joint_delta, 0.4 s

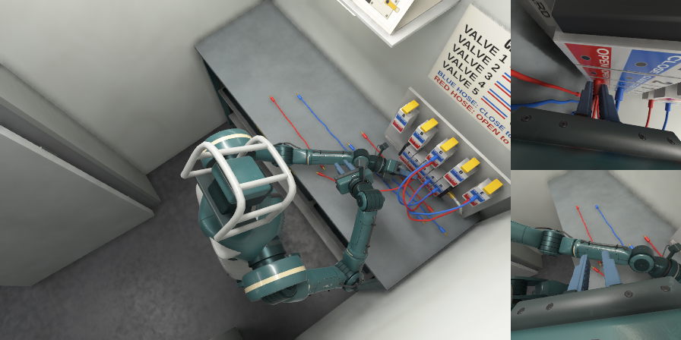R joints 43 10 -33 114 71 -90 -20, 397 63 249, 1 81 -59, 100 -2 0, 21. L joints 33 1 -30 65 53 -21 43, 664 -32 77, 75 -62 -22, 7 -26 96, 11. Torso joints 444. Base. Camera 104 -274 1393, 1 36 -93, 93 -34 -12

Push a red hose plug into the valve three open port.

R499501500502502501498500 L496500502506494498504489 B500500500
